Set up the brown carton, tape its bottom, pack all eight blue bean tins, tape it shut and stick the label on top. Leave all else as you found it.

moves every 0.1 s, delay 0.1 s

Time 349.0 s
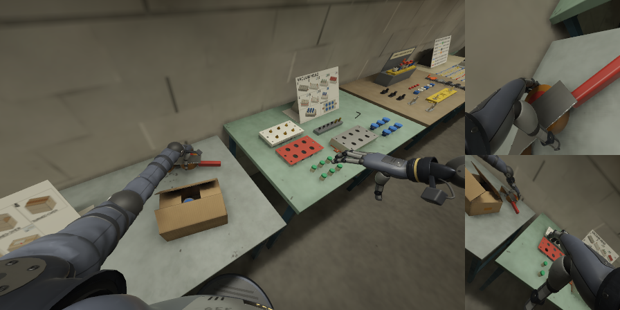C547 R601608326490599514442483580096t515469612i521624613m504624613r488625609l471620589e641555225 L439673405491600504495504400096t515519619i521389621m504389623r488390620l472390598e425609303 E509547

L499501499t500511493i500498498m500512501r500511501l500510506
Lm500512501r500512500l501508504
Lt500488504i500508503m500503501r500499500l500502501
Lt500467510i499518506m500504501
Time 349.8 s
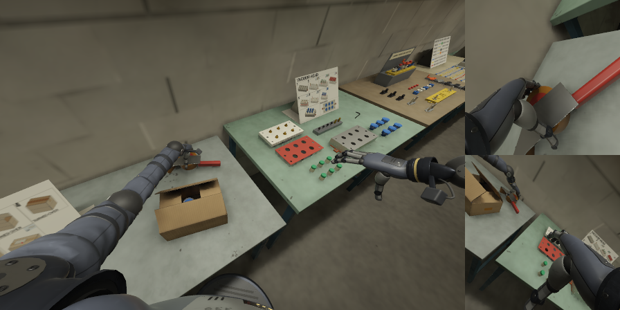C547 R601608326490598514442483580096t515469612i521624613m504624613r488625609l471620589e641555226 L439672406491600504495504400096t514518616i522394624m504395625r487398622l472401605e424609304 E509547

Lt503477509i498516504m501515501r501508501
Lt503482509i499510503m501511501r501506501
L499504497t502493506i500504501m500504500r500502500
L499500494t499499500i501500500m500498500r500498500
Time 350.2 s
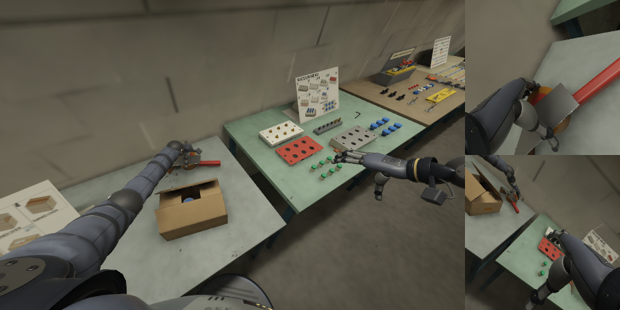C547 R601608326490599514442483580096t515469612i521624613m504624613r488625609l471620589e641555226 L439672406491600504495503400096t515520616i521395624m504397625r487400622l472401605e424609304 E509547

Lt497498499i500498500m500497500r500497500l500498499
L499500498t497498499i500497499m500496499r500496500l500496498
Lt499497500i500498499m500496498r500495500l500495497
Lt501506497i499489493m500488492r500488495l499485489
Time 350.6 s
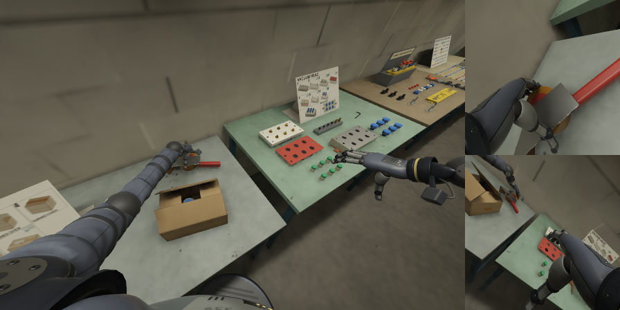C547 R601608326490599514442483580096t515469612i521624613m504624613r488625609l471620589e641555225 L439672404491600504495503400096t513521615i522391623m503393625r486396622l472398603e423610302 E509547

L500500500t501512493i499483488m500485490r501480488l500487490
Lt501512494i499504501m501503501r501496498l500496497
Lt501505498i500507503m501504502r501499499l500499499
Lt501504499i500503502m500501501r500502502
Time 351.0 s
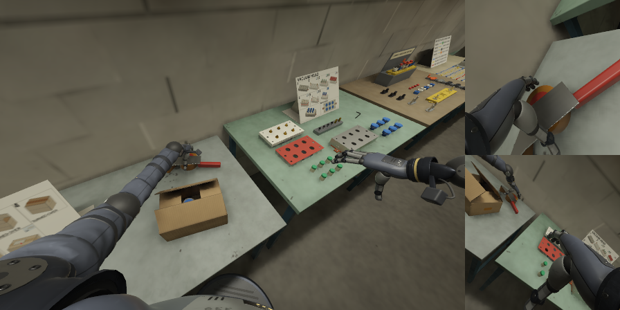C547 R601608326490599514442483580096t515469612i521624613m504624613r488625609l471620589e641555225 L439672404491600504495504400096t515532609i521388620m504387621r487384616l472391599e423610301 E509547

Lt500495505i500498499m500497499r500499500
Lt500492507
Lt500490507r500501500
Lt500489506i500505502m500504501
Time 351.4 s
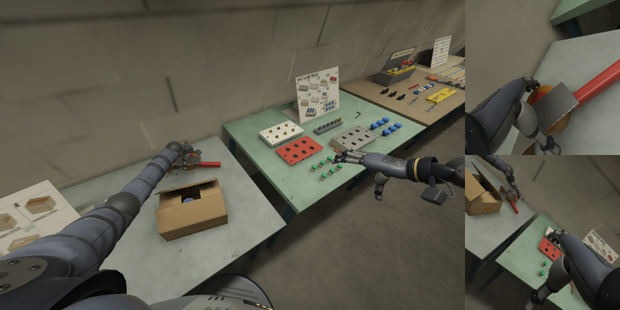C547 R601608326490599514442483580096t515469612i521624613m504624613r488625609l471620589e641555225 L439672404491600504495504400096t515526615i521385619m504384620r487383616l472390598e423610301 E509547

Lt501480507i500513505m500508502
Lt500501500i500504503m500506504r500507504l500510507
Lt500494504i500503503m500509505r500511505l500514509
Lt499505499i500493497m500508503r500511505
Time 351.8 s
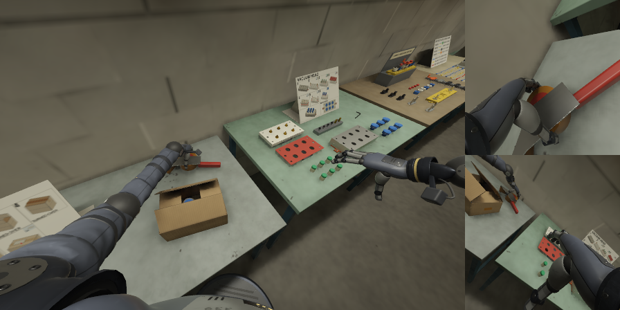C547 R601608326490599514442483580096t515469612i521624613m504624613r488625609l471620589e641555225 L439672404491600504495504400096t515515621i521391622m504391623r487388618l472396602e423610301 E509547

Lt500505497m500511502r500510502l500510504
Lt500489502i500508503m500501500r500503501l500495498
Lt500470505i499519507m500504501
Lt501454504i499527507m500508501
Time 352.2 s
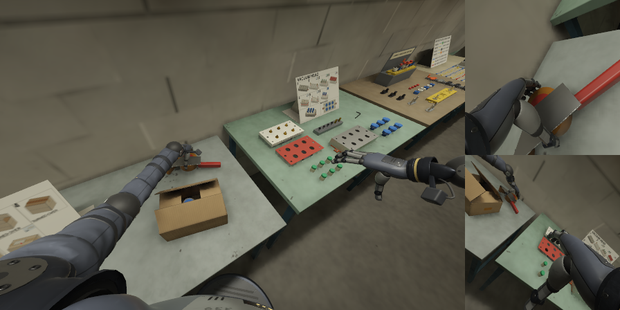C547 R601608326490599514442483580096t515469612i521624613m504624613r488625609l471620589e641555225 L439672404491600504495504400096t515514621i521392623m504396625r487398622l472402606e423610301 E509547

Lt502460502i499522504m500514501
Li499525505m500516501r500501500l500499499
Lt502462501m501517501r500502500
Lm501516501r500501500
hold
Lr500506501
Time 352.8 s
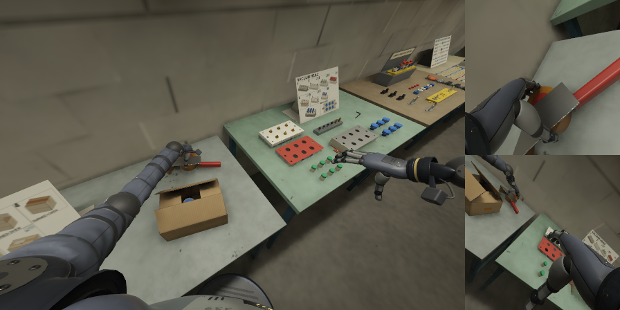C547 R601608326490599514442483580096t515469612i521624613m504624613r488625609l471620589e641555225 L439671404491600504495504400096t515509623i522394624m504395625r487397622l473402606e423610301 E509547

hold
hold
hold
Lt499471502i498520504m501510501r501504501
L499503501t498481503i499515504m501507501r501503501
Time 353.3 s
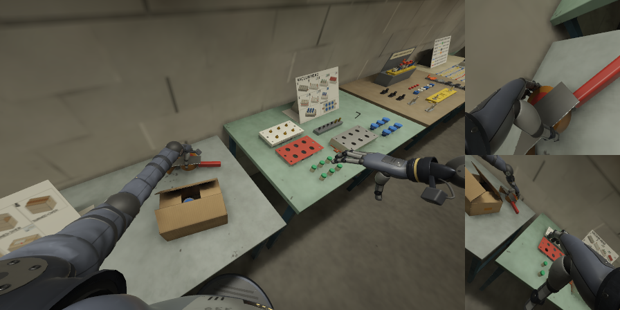C547 R601608326490599514442483580096t515469612i521624613m504624613r488625609l471620589e641555226 L439671404491600504495504400096t517509623i522392623m504394625r487398622l473402606e423610302 E509547

L499505501t497488502i499511504m501506501r501502500
L500507501t497492501i499510503m501505500r501501500
L500508501t498494501i499508503m500504501
Lt499496501
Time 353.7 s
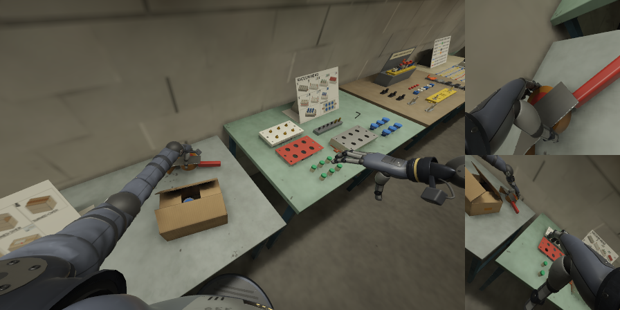C547 R601608326490598514442483580096t515469612i521624613m504624613r488625609l471620589e641555226 L439672405492600504496504400096t515510623i521391623m504393625r487397622l473402606e423610302 E509547

Lt500498500i499507502r501501500
Lm501506500
Lt501497500i499506502m501505500
Lt501495501i499508502m501505500r500501500
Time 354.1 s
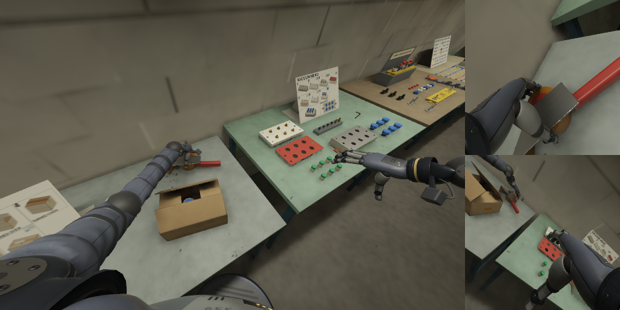C547 R601608326490599514442483580096t515469612i521624613m504624613r488625609l471620589e641555225 L439672405492600505495504400096t514512622i521392623m504396626r488398622l473402605e423610302 E509547

L500504498t501482503i499515504m501508501r500503501
L500502498t501465503i499523505m501512501r500505501
Lt501459503i499524505m500513501r500505501
L499503499t501458503i499525505m500514501l499498499
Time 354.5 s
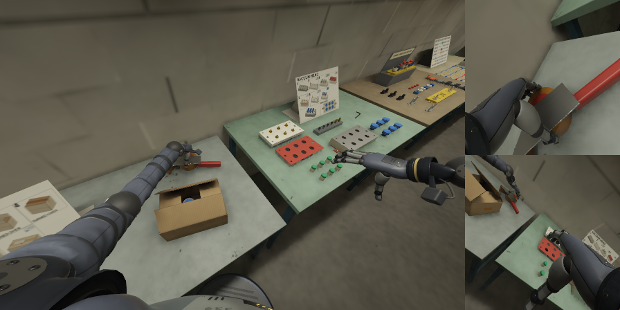C547 R601608326490599514442483580096t515469612i521624613m504624613r488625609l471620589e641555225 L439671405492600505495505400096t515512622i521394624m504398626r488400622l473402605e423610302 E509547

Lt501457503r500504500
hold
hold
L499493499
L499481499m501514500r501505501
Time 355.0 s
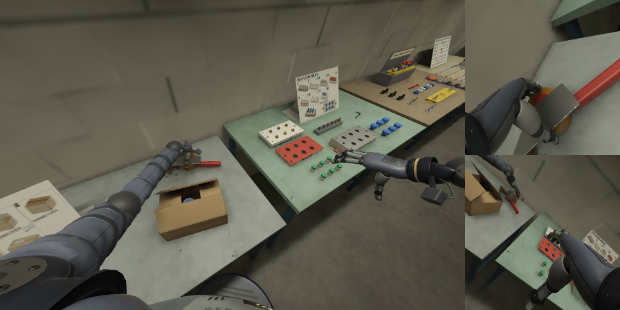C547 R601608326490599514442483580096t515469612i521624613m504624613r488625609l471620589e641555225 L439671405492600505495505400096t515513622i521395624m503398626r487400622l473402606e423610302 E509547

L499465501
L500452500
L501445500
L501446500
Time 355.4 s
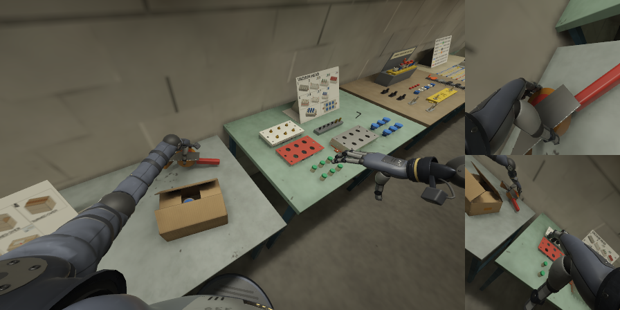C547 R601608325490599514442483580096t515469612i521624613m504624613r488625609l471620589e642555225 L439659404491600504495504400096t516513622i522396625m503398626r487400622l472402605e419608301 E509547

L500456500t499456503i498522504
L500468500
L500483500
hold
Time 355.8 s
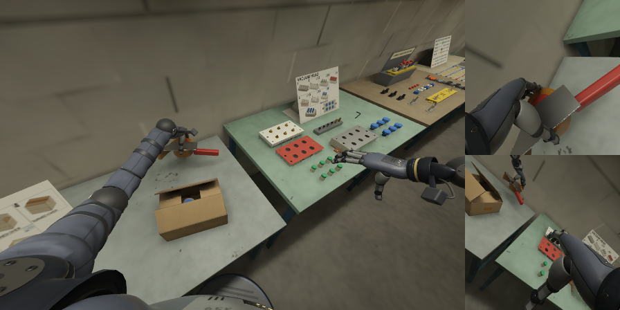C547 R601608326490599514442483580096t515469612i521624613m504624613r488625609l471620589e641555225 L439641404491600504495504400096t515513622i522396625m503398626r487400622l472401605e415604303 E509547

hold
hold
L500504500
L500510500501500499500
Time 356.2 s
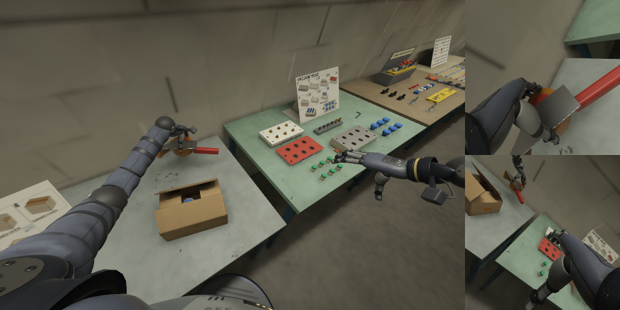C547 R601608326490599514442483580096t515469612i521624613m504624613r488625609l471620589e641555225 L439640404491600504495504400096t515513622i522396625m503398626r487400622l472401605e415604303 E509547

L500518501502500498500
L499522502502501498500
L499525501502501498500
L500525501502500498500e501505496
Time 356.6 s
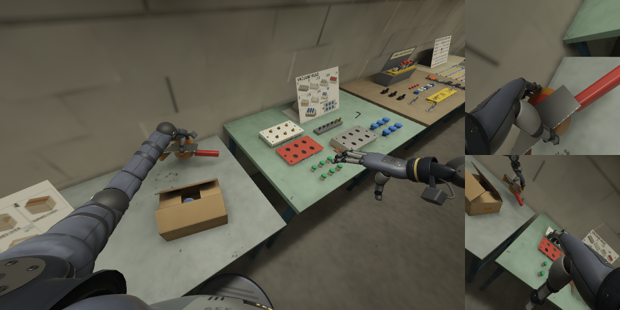C547 R601608326490599514442483580096t515469612i521624613m504624613r488625609l471620589e641555225 L439647405493600506495506400096t515513622i522396625m503398626r487400622l472401605e416606302 E509547

L499525501502500498500t499457503i497521504m502514500
L498524501502501498500
L499524501502501497500
L500524501
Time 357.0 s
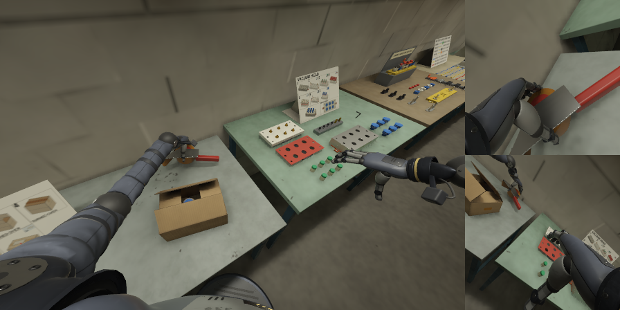C547 R601608326490599514442483580096t515469612i521624613m504624613r488625609l471620589e641555225 L439659406497600509494509401096t515513622i522396625m504398626r487400622l472401605e418608300 E509547

L500521501501500498500
L500516501
L500511500
L501508499501500500500
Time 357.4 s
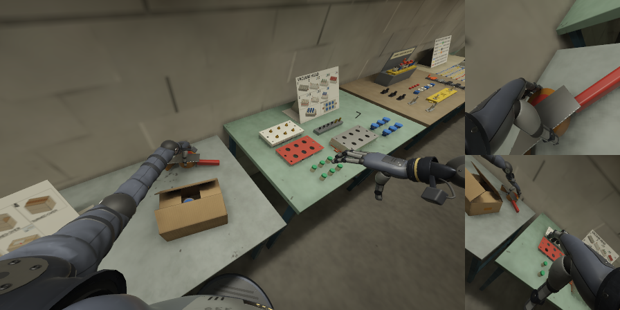C547 R601608326490599514442483580096t515469612i521624613m504624613r488625609l471620589e641555225 L438669407499599510494510401096t514513622i522396625m504398626r487400622l472401605e421610300 E509547

L500504499t501458503r502506501
hold
hold
hold
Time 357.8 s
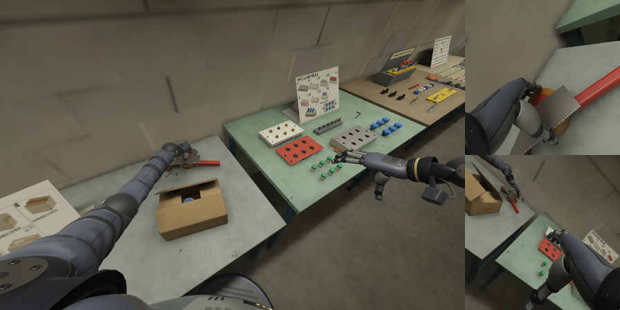C547 R601608326490599514442483580096t515469612i521624613m504624613r488625609l471620589e641555225 L439671407500599511494511401096t514513622i522396625m504397626r487400622l472401605e421610301 E509547

L500499500
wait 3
L500500500t500475504i497512503m501509500r501504501l500499500
Lt500496501i500502501m500502500r500501500
Lt500501500i500499500m500499500r500499500
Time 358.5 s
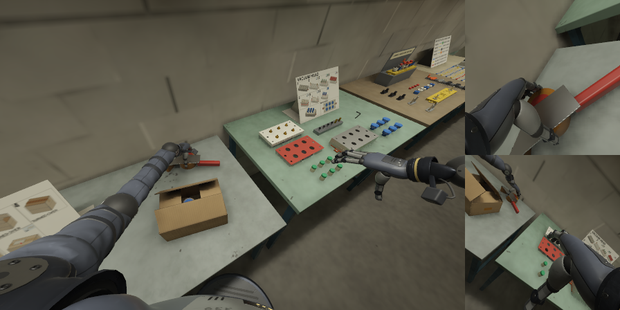C547 R601608326490599514442483580096t515469612i521624613m504624613r488625609l471620589e641555225 L439671407499599511494511401096t515513622i521396625m504397626r487400622l472401605e421610301 E509547

Lt500502499i500498499m500498499r500498500l500498499
L500500500t500502499i500497498m500497498r500497500l500497498
Lt500503499i500493497m500493497r500492498l500494497
Lt500503498i500488494m500493497r500492497l500492495
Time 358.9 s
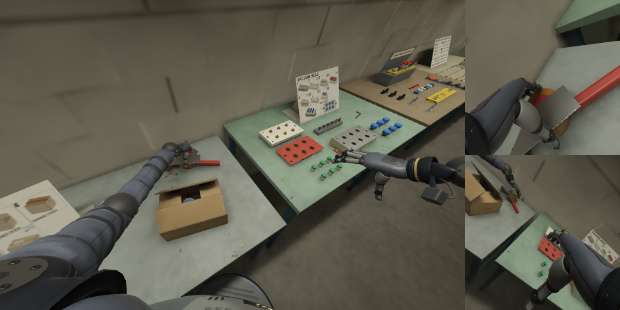C547 R601608326490599514442483580096t515469612i521624613m504624613r488625609l471620589e641555225 L439670407499599511494511401096t514519620i522394624m503394625r487397622l472398604e421610301 E509547

Li499491494m501496499r500493497
Lt501499500i499497498
Lt501497501i500503500
Lt500497502
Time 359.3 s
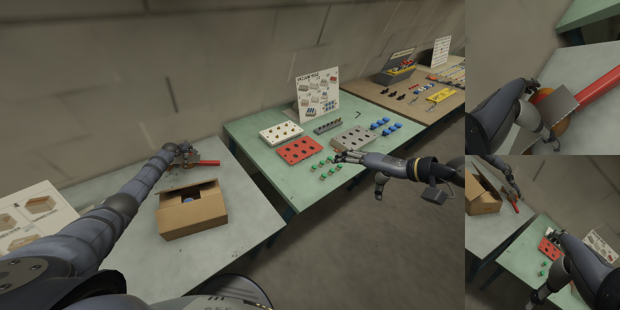C547 R601608326490599514442483580096t515469612i521624613m504624613r488625609l471620589e641555225 L439671407499599511494511401096t515521619i521387620m504389623r487388619l472391599e422610301 E509547

Lt500498500i500502501
L500500500499500501500
L501500499496500504500
L502501499494500506500
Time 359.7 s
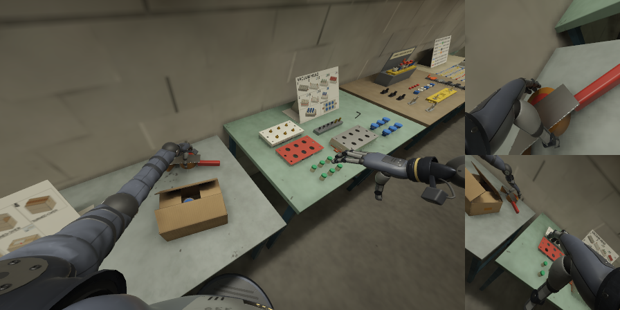C547 R601608326490599514442483580096t515469612i521624613m504624613r488625609l471620589e641555225 L439671407498600510494510401096t515517620i521389621m504389623r487388619l472391599e422610301 E509547

L501503499
L500504500
L500504500
L500503500
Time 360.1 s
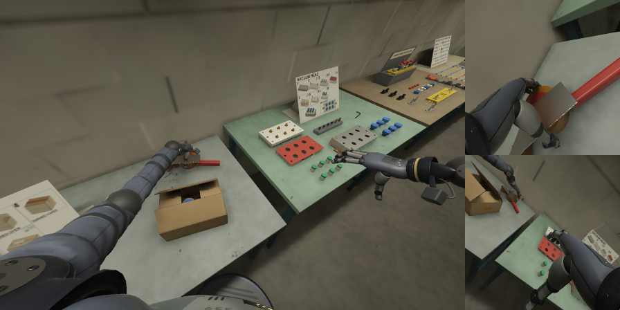C547 R601608326490599514442483580096t515469612i521624613m504624613r488625609l471620589e641555225 L439672406494600505494505400096t515517620i521389621m504389623r487388619l472391599e424609303 E509547

hold
L500501500
hold
hold
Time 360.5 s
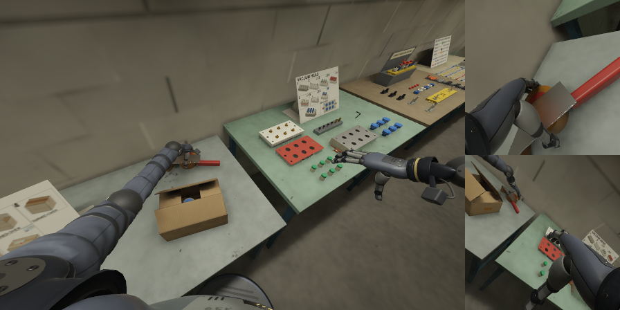C547 R601608326490599514442483580096t515469612i521624613m504624613r488625609l471620589e641555225 L439673406494600505494505400096t515517620i521389621m504389623r487388619l472391599e424609303 E509547

hold
Lt500495503i500506503m500508502r501506503l500508505
Lt500489504i500511504m500513502r501511503l500512507
Lt500489504i500501500m500512502r500511502
Lt500496501i500501500m500499500r500503501l500501500
Lt500480504i500509503m500503501r500501501l500496498
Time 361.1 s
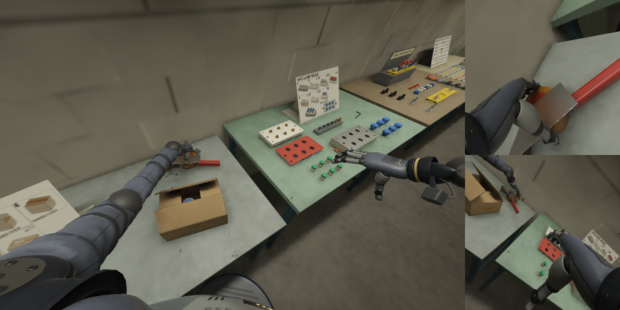C547 R601608326490599514442483580096t515469612i521624613m504624613r488625609l471620589e641555225 L439672407494600505494505400096t516513622i521393623m504395625r488397621l472401605e424609303 E509547

Lt500463504i499519505m500509501r501502501
Lt500456502i499524505m500514501r501507502
Lt500459501r501508502
Lt500455502i499530506m501520501r501509502l500504502
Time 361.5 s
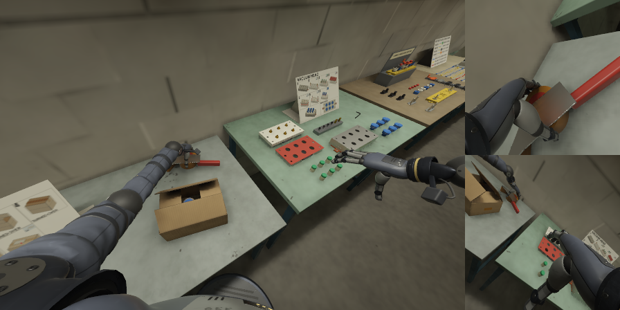C547 R601608326490599514442483580096t515469612i521624613m504624613r488625609l471620589e641555225 L439672406494600505494505400096t516508624i521393623m504393625r487394621l472397603e424609303 E509547

hold
Lr501508502
hold
hold
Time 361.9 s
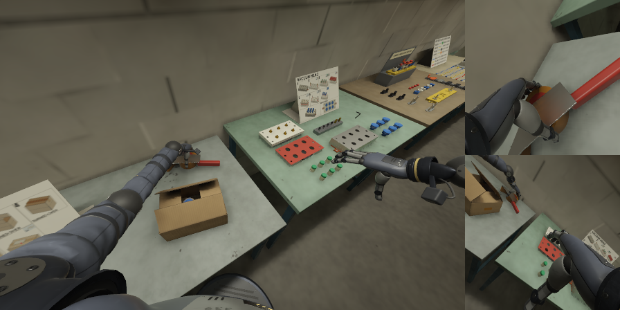C547 R601608326490599514442483580096t515469612i521624613m504624613r488625609l471620589e641555225 L439672407494600505494505400096t516510623i522392623m504393625r487395622l472401605e424609303 E509547

L499492500t499453502m501519501r502506501
L499480500
L499465501
L500453501
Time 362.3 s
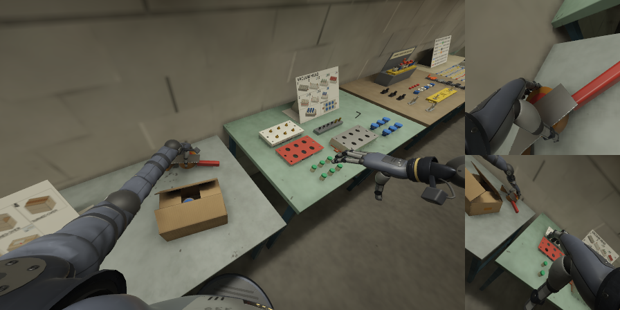C547 R601608326490599514442483580096t515469612i521624613m504624613r488625609l471620589e641555225 L439669406494600505494504400096t515510624i522394624m504394625r487395622l472401605e422609302 E509547

L500445500i497528505r502507501
L501445500
L501455500
L501469500
